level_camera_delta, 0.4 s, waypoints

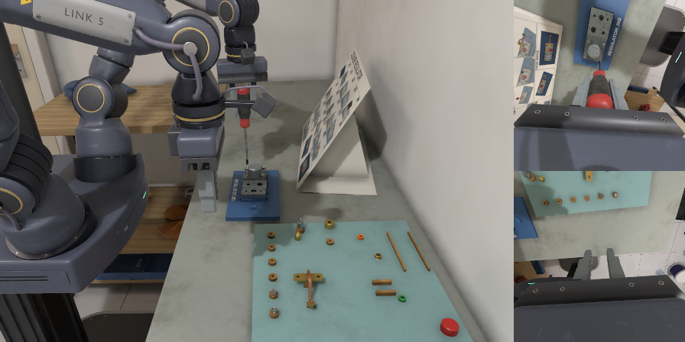R -80 303 487, 0 100 0, -1 0 -100, 24. L -42 308 882, 0 100 0, -99 0 -12, 29. Base. Camera 1350, -2 47 88, 100 4 0

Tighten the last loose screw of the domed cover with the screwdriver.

R500500499500500500500 L502483494500403499472 B500500500
